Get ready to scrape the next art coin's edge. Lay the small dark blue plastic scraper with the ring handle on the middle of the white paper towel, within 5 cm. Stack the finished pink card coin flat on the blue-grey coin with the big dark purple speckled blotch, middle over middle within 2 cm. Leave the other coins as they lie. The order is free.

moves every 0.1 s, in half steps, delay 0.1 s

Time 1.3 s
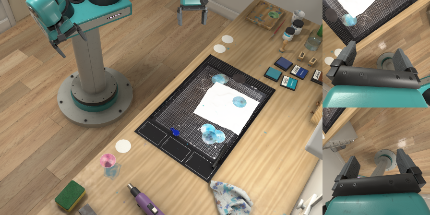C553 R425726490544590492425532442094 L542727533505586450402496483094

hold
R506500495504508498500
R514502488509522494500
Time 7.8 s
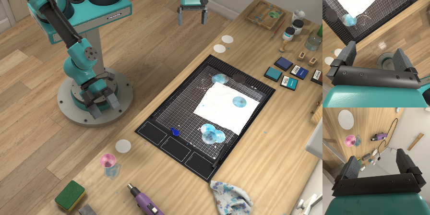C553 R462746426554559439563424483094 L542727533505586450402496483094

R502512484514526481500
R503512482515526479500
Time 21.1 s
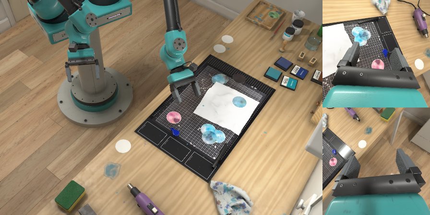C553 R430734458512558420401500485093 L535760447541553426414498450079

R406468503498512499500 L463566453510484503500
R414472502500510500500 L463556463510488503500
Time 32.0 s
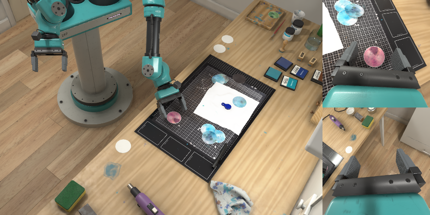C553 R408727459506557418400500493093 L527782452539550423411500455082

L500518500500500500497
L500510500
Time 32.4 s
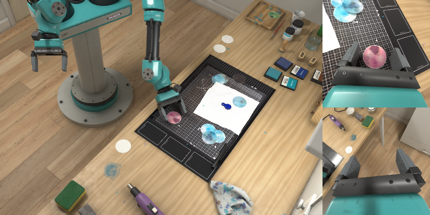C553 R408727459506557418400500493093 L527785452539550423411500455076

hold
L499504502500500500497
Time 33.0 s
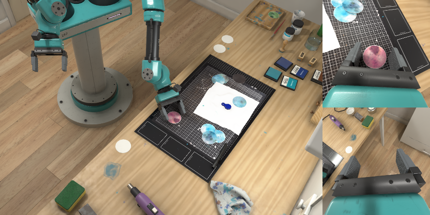C553 R408727459506557418400500493093 L527785452539550423411500455070

hold
L500504500502502501497
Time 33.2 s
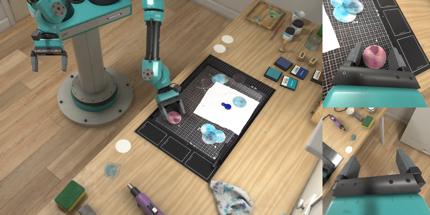C553 R408727459506557418400500493093 L527785452539549422411500455067

hold
L500504500500500500497
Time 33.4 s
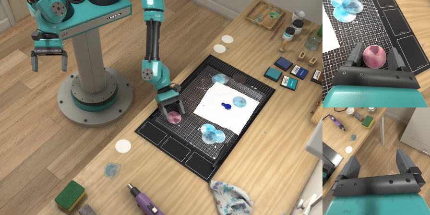C553 R408727459506557418400500493093 L527785452539550422411500455064

hold
L499504502500500500497
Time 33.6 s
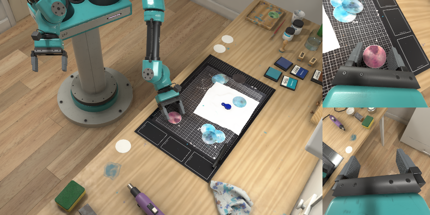C553 R408727459506557418400500493093 L527785452539549422411500455063

hold
L498504499502500501497
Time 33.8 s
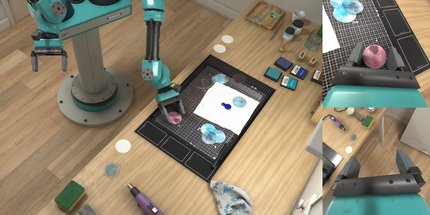C553 R408727459506557418400500493093 L527785452539549422411500455063

hold
L500504500500500500497
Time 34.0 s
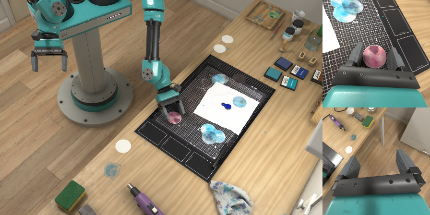C553 R408727459506557418400500493093 L527785452539550422411500455063

hold
hold
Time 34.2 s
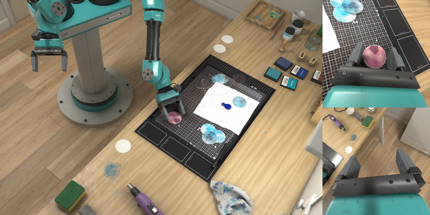C553 R408727459506557418400500493093 L527785452539549422411500455063

hold
L500490500
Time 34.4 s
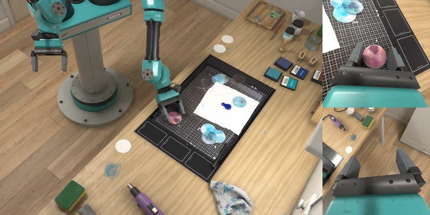C553 R408727459506557418400500493093 L527785452539549422411500455063

L500476500
L511456495500498500500
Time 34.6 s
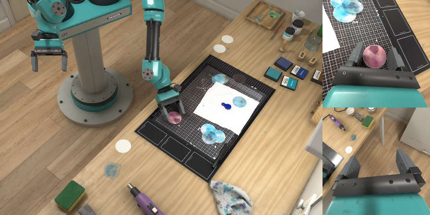C553 R408727459506557418400500493093 L527783452539550422411500455063

L524448491500496500500
L550452482500494500500
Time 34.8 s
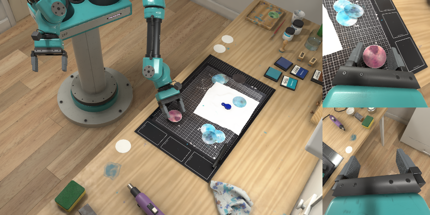C553 R408727459506557418400500493093 L530777451540549423411500454063

L569466474500494500500
L579480471500492500500
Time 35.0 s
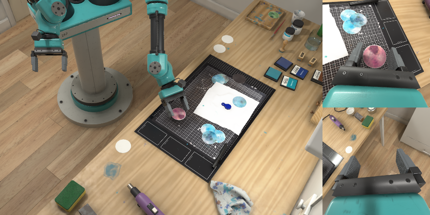C553 R408727459506557418400500493093 L537773448542549424413500451063

L576492471500492500500
L568500475500496500497
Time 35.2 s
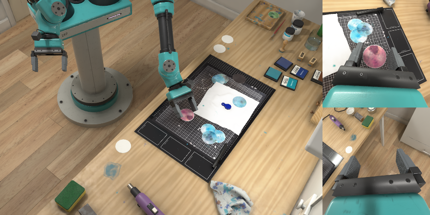C553 R408727459506557418400500493093 L544772446544550425414500449063

L557500480500498500500
L545502483500498500500
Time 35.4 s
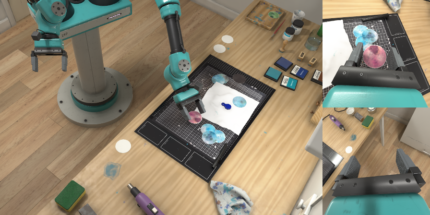C553 R408727459506557418400500493093 L552772443546550426415500448063

L529502487498498499500
L515502493
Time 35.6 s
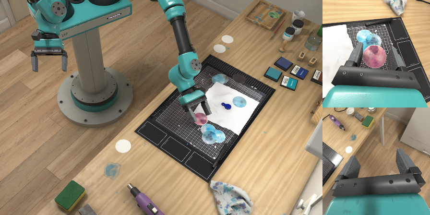C553 R408727459506557418400500493093 L555772441546550426415500447063

L506500499
hold
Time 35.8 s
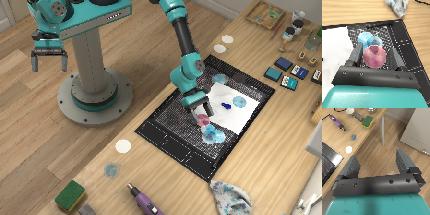C553 R408727459506557418400500493093 L556772441546549426415500447063

hold
hold
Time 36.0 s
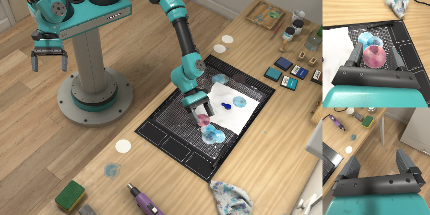C553 R408727459506557418400500493093 L556772441546549426415500447063

hold
L509508484501502498500
L519518467502502497500
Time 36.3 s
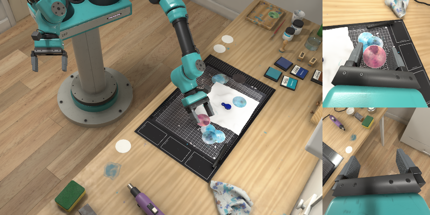C553 R408727459506557418400500493093 L557774439546549426415501447063

L524524461502502497500
L522522459502504497500
